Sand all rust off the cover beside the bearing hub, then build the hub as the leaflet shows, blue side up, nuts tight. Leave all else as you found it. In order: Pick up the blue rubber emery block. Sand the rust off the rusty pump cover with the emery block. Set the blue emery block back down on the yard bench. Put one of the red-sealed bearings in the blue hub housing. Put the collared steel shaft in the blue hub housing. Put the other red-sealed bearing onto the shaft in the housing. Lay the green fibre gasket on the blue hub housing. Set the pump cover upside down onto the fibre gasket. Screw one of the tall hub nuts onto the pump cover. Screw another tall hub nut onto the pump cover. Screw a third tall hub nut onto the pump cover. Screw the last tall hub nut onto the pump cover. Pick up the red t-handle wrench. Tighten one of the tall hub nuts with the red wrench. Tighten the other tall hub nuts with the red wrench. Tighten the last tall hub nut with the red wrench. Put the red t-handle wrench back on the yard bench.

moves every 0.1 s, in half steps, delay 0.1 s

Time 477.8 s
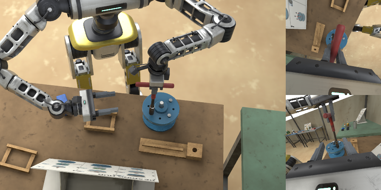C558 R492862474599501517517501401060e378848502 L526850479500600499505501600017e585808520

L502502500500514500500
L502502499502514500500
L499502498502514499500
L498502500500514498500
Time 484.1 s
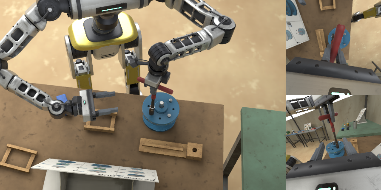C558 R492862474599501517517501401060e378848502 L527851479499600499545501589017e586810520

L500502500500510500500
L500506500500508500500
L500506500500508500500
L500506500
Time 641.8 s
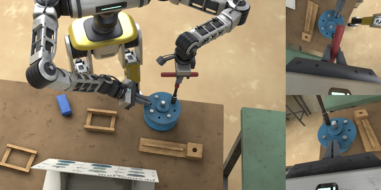C558 R525892491583555497496499400003e430814471 L550852493500600500500500600017e602810541

L500504500
L500504500500496500500
L500504500500490500500
L501504496502488500500
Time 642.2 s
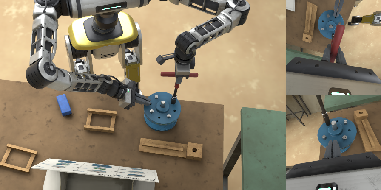C558 R525892491583555496496499400003e430814471 L550852493500600499500501600017e602810542

L500504498502490500500
hold
hold
hold
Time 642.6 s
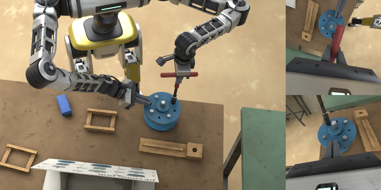C558 R525892491583555496496499400003e430814471 L550852493500600500496500600017e602810541

L500500498
L500498498
L500496498
L502494500
hold
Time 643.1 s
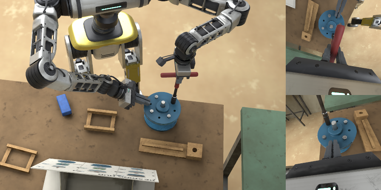C558 R525892491583555497496499400003e430814471 L550852493500600500495500600017e602810541

hold
hold
L500500498500504500500
L500500498500510500500
L500500500500512500500
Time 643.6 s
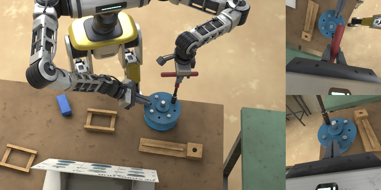C558 R525892491583555497496499400003e430814471 L550851493500600500496500600017e602810541

L500500500500510500500
L500500500500506500500
hold
hold
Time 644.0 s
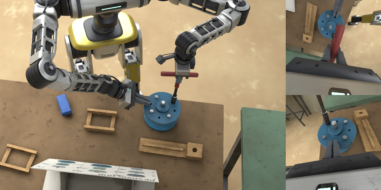C558 R525892491583555497496499400003e430814471 L550852493500600500503500600017e602810541

L500498500500506500500
L500498500500510500500
L500498498502512500500
L502498499502512500500
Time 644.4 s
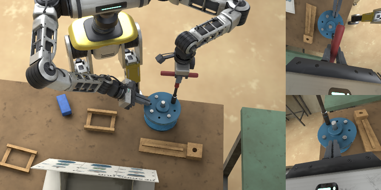C558 R525892491583555497496499400003e430814471 L550852493500600500508500600017e602810541

L502498500500510500500
L500498500500508500500
hold
hold
L500498500500510500500
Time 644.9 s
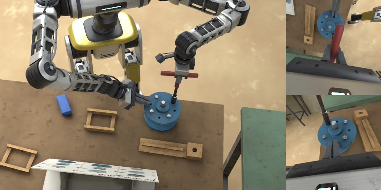C558 R525892491583555497496499400003e430814471 L550852493500600500510500600018e602810541

L500498500500516500500
L500498498500518500500
L504498499500518502500
L504498499500514502500
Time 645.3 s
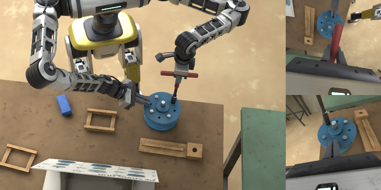C558 R525892491583555497496499400003e430814471 L550852493500600500515500599018e602810541

L500498498500510500500
hold
hold
L500498498500512500500
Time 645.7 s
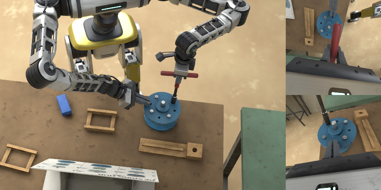C558 R525892491583555497496499400003e430814471 L550852493500600500518500598019e602810541

L500498500500518500500
L500498500500520500500
L502498500500518502500
L502498500500514502500
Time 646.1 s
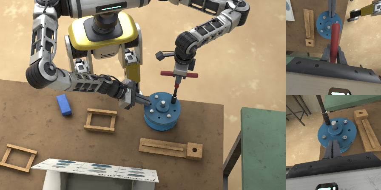C558 R525892491583555497496499400003e430814471 L550852493500600500523500597020e602811541

hold
L500498500
hold
L498498500500510500500
L498498500500514500500
L498498500500518500500
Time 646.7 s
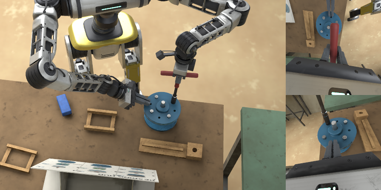C558 R525892491583555497496499400003e430814471 L550852493500600500527500596021e602811541

L498498500500520500500
L498498500500520500500
hold
hold
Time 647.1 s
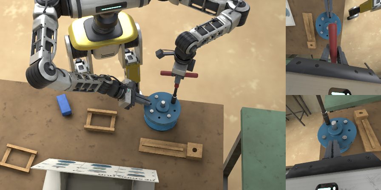C558 R525892491583555497496499400003e430814471 L550852493500600500534500594023e602811541

L500500500500502500500
L502500499500494500500
L502500500500490500500
L502500500500490500500
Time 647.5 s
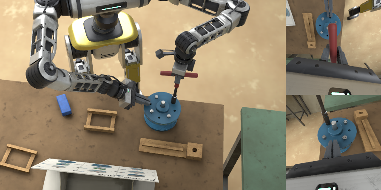C558 R525892491583555496496499400003e430814471 L550852493500600500529500596022e602811541

L500500500500488500500
L501500496502486500500
L500500498502486500500
L500500500500486500500
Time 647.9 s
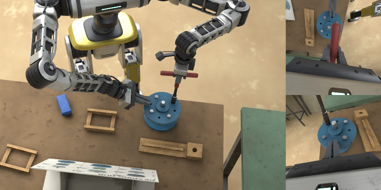C558 R525892491583555496496499400003e430814471 L550852493500600500519500598020e602811541

L500500498500486500500
L500500498500488500500
L502500500500492500500
hold
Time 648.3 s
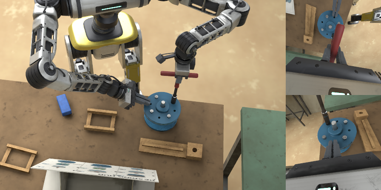C558 R525892491583555497496499400003e430814471 L550852493499600500507500600018e602811541

hold
L500500498502498499500
hold
hold
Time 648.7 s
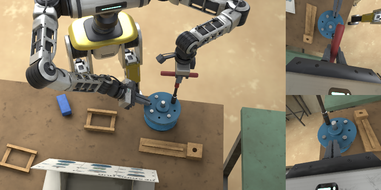C558 R525892491583555497496499400003e430814471 L550852493499600500505500600017e602811541

L502498500500500500500
L502494500
L502490500
L500488500e499488498
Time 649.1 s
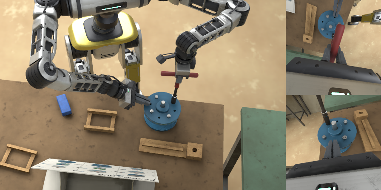C558 R525892491583555497496499400003e430814471 L550851493499600500505500600017e602811541

L500488500
L500490500
L500490498
L500492498500498500500
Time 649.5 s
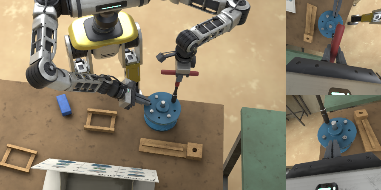C558 R525892491583555496496499400003e430814471 L550849493500600500505500600017e602809541

hold
hold
hold
L498496491
L496492483500498500500
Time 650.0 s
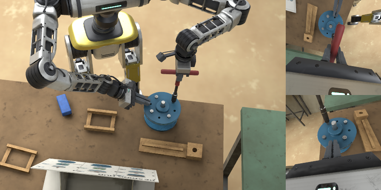C558 R525892491583555496496499400003e430814471 L550848493500600500504500600017e602809541

L492490475
L486492472498496500500
L483494469
L480498464500496500500
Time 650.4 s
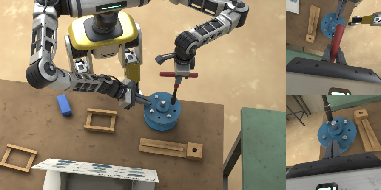C558 R525892491583555497496499400003e430814471 L548847489500600500502500600017e600808537

L480498464500496500500
L479498468
L473498477498498500500
L467500484500496500500
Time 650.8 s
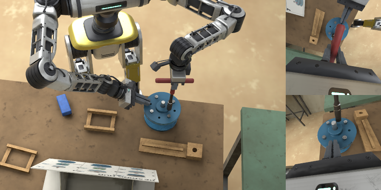C558 R525892491583555497496499400003e430814471 L544846482500600500500500600017e595808530

L463500493500496500500
L461500501500496500500e482490481
L460500505500496500500
L464502504
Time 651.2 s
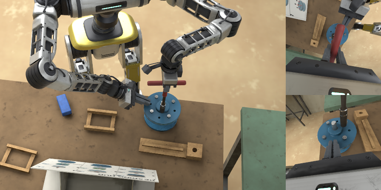C558 R525892491583555497496499400003e430814471 L536847480500600499497501600017e591807525

L468506505500498500500
L474510506500498500500
L484508506500498502500
L489508503500498502500
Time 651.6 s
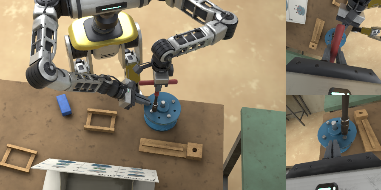C558 R525892491583555497496499400003e430814471 L529848481500600499495501600017e587807521

hold
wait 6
L500500500
L498500500
hold
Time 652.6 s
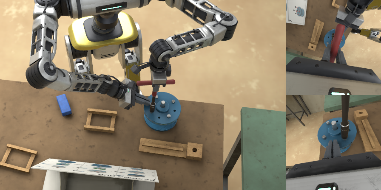C558 R525892491583555497496499400003e430814471 L528849482500600499494501600017e587807521

hold
hold
L500500498
hold
L500500498
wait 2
L496502499500498498500
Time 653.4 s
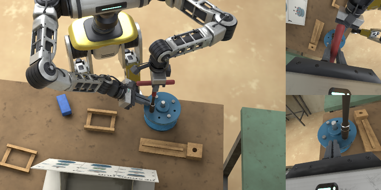C558 R525892491583555497496499400003e430814471 L527849481500600499494501600017e587807521

L496502499500494498500
L500504498500492500500
L504504499500490502500
L502506500500490500500
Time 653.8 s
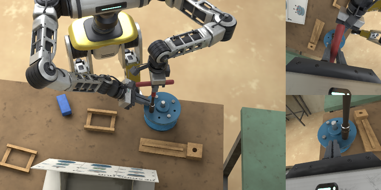C558 R525892491583555496496499400003e430814471 L527850481500600499489501599017e587807521

L502506500500490500500
L503504497502496500500
L501504496502506500500
L498504500500512498500
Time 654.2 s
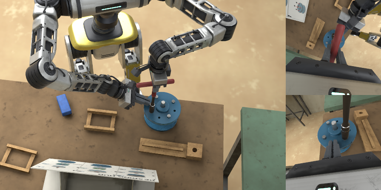C558 R525892491583555496496499400003e430814471 L527850481500600500487500599017e587808521

L500504500500514500500
L502504500500514500500
L502504500500514500500
L502502499500514500500
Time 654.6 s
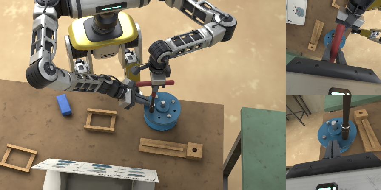C558 R525892491583555496496499400003e430814471 L527850481500600499496501600017e587808520

L502502499500512500500
hold
L499504498500498498500
L499504498500492498500
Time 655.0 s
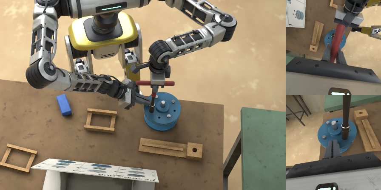C558 R525892491583555496496499400003e430814471 L527850481500600500500500600017e587808520

L502504499500488500500
L502502499500490500500
hold
hold
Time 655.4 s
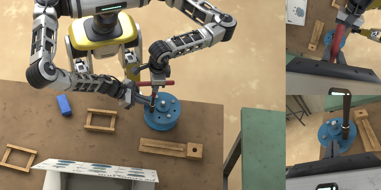C558 R525892491583555497496499400003e430814471 L527850481500600500494500600017e586808520

L500502500
hold
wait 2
L502502500500498500500
L502502500500494500500
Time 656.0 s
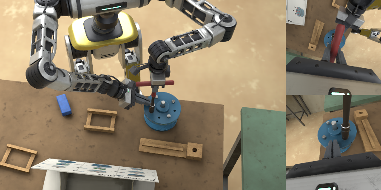C558 R525892491583555497496499400003e430814471 L527850481500600500494500600017e586808520

L502504500500490500500
L501504502500490500500
L502502499502490500500
L502502499502490500500
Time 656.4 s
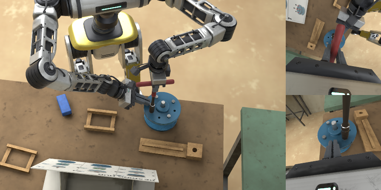C558 R525892491583555497496499400003e430814471 L527850482500600499489501599017e587808521

L502504499502496500500
L502502500500506500500
L502498500500512500500
L498500500500514498500
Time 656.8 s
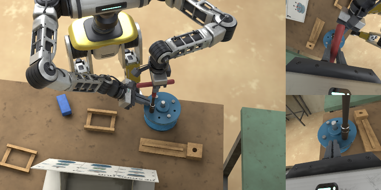C558 R525892491583555497496499400003e430814471 L527850481500600499488501599017e587808521

L498502500500514498500
L502504500500514500500
L502504500500514500500
L502504499502512500500
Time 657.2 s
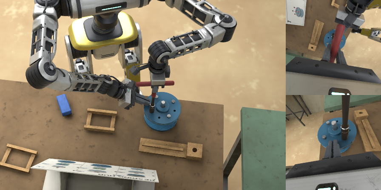C558 R525892491583555497496499400003e430814471 L527851482500600499497501600017e587809521

L501504496
L502504500500496500500
L498504500500490498500
L498504500500488498500
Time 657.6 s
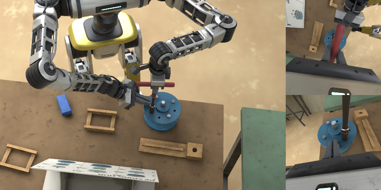C558 R525892491583555497496499400003e430814471 L527852482500600499500501600017e587810521

L502504500500490500500
L504504501
hold
hold
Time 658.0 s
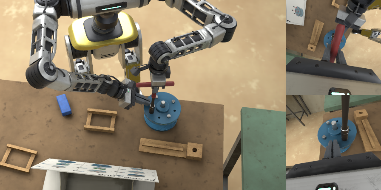C558 R525892491583555496496499400003e430814471 L527852482500600499494501600017e587810521

L500500498
L500500500
L500498500
L500496500
hold
L499498498502500499500
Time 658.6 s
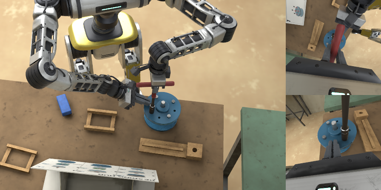C558 R525892491583555497496499400003e430814471 L527852482500600499494501600017e587809521

hold
L500498498
hold
L502498500500504500500
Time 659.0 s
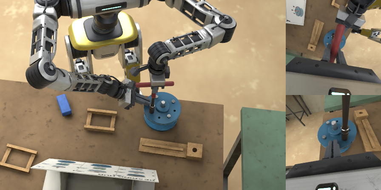C558 R525892491583555497496499400003e430814471 L527852481501600500494500600017e587809520

L502500500500510500500
L502500500500512500500
L502500499502510500500
hold
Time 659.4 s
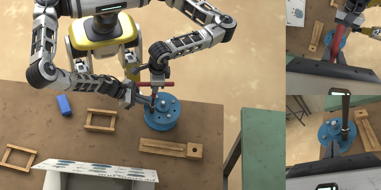C558 R525892491583555497496499400003e430814471 L527852482500600499500501600017e587809521

L500498500500502498500
L500498500500502498500
hold
hold
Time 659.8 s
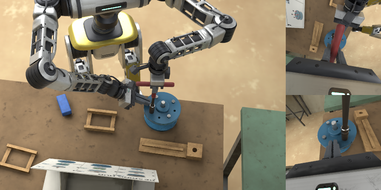C558 R525892491583555497496499400003e430814471 L527852481500600500503500600017e587810521

L500500500500504498500
L500500502500510498500
L503500503500512500500
L501500502500514500500
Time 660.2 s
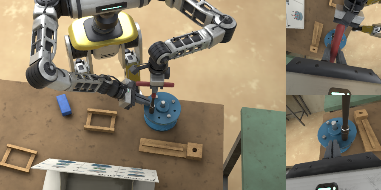C558 R525892491583555497496499400003e430814471 L527852481500600499505501600017e587810520

L500500502500512498500
hold
hold
L500500498502512500500
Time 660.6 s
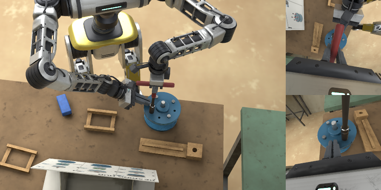C558 R525892491583555497496499400003e430814471 L527852482500600499509501600018e587810521

L502500499502516500500
L500500500500518500500
L500500500500518500500
hold
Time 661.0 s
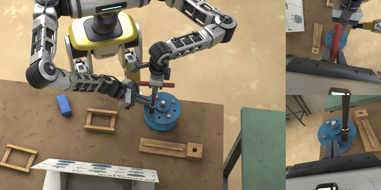C558 R525892491583555497496499400003e430814471 L527852481500600500515500599019e587810521

L500500500500510500500
hold
hold
L500500500500512500500
L500500500500518500500
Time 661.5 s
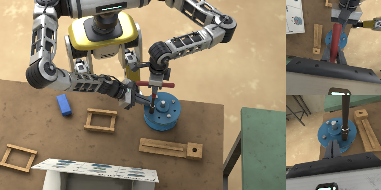C558 R525892491583555496496499400003e430814471 L527852481500600500517500599019e587810521

L500500500500520500500
L500500500500520500500
hold
hold
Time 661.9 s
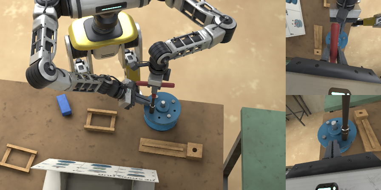C558 R525892491583555496496499400003e430814471 L527852481500600500524500597021e587810521

L500500500500514500500
L500500500500518500500
L500500500500520500500
L500500500500520500500
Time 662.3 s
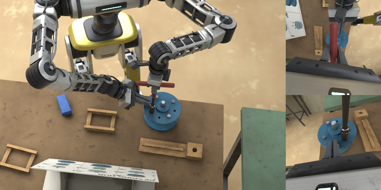C558 R525892491583555496496499400003e430814471 L527852481500600499529500596022e587810521

hold
hold
L500500500500502500500
L500500500500494500500
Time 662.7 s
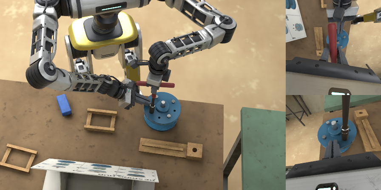C558 R525892491583555496496499400003e430814471 L527852481500600499533500594023e587810520

L500500500500488500500
L500500500500486500500
L501500496502486500500
L501500496502488500500
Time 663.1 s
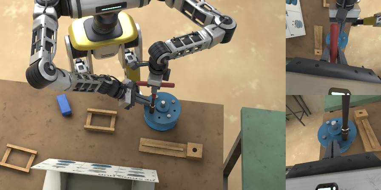C558 R525892491583555496496499400003e430814471 L527852481501600499523500597021e587810520

L500500500500486500500
L500500502498486500500
L500500498500486500500
L500500500500486500500
